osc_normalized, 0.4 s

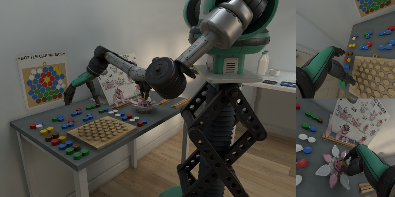R 297 -290 85, 1 0 -100, 49 -87 0, 9, tips 15 30 124, 15 65 126, 6 43 71, -10 40 62, -21 39 57. L 549 14 166, 0 0 -100, -100 0 0, 96, tips 15 12 123, 21 -106 124, 4 -106 125, -13 -107 122, -28 -104 102. Base. Camera 279 882 476, 0 -95 -32, -100 0 1

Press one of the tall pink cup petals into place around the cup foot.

[0.236, -0.167, 0.153, 0.019, 0.019, 0.111, 0.78, 0.000, 0.000, 0.000, 0.000, 0.000, 0.000, 0.001, -0.009, 0.018, 0.001, 0.000, 0.017, 0.000, -0.001, 0.009, 0.000, 0.000, 0.000, 0.000, 0.000, 0.000, -1.00, 0.000, 0.000, 0.000, 0.000, 0.000, 0.000, 0.000, 0.000, 0.000, 0.000, 0.000, 0.000, 0.000, 0.000, 0.000, 0.000, 0.000, 0.000]
